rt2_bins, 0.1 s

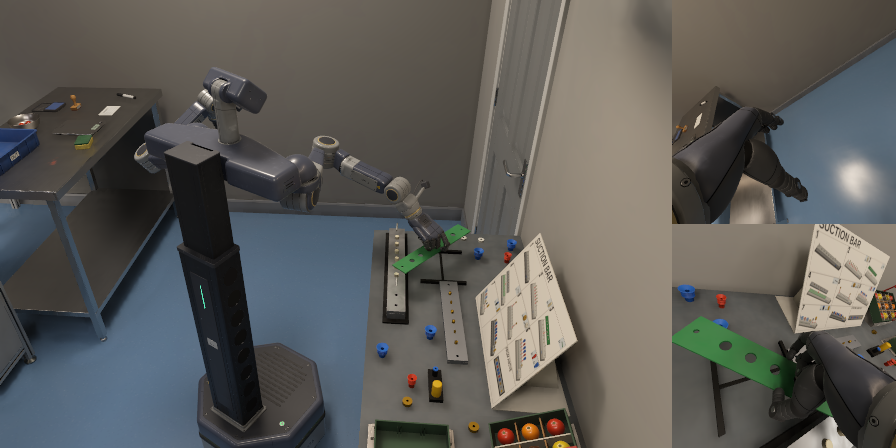R 382 -527 944, 23 -8 -97, -22 -97 3, 31, tips 16 16 109, 16 79 111, 6 45 63, -10 43 56, -22 42 52. L 425 451 1071, 0 -1 -100, -82 -57 0, 96, tips 15 12 123, 21 -106 124, 4 -106 125, -13 -107 122, -28 -104 102. Base. Camera -975 -1102 2023, 67 48 -56, 57 -82 -2

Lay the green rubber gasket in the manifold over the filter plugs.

0 124 138 130 127 127 142 213 128 128 128 128 128 128 128 128 128 128 128 128 128 128 128 128 128 128 128 128 128 0 128 128 128 128 128 128 128 128 128 128 128 128 128 128 128 128 128 128
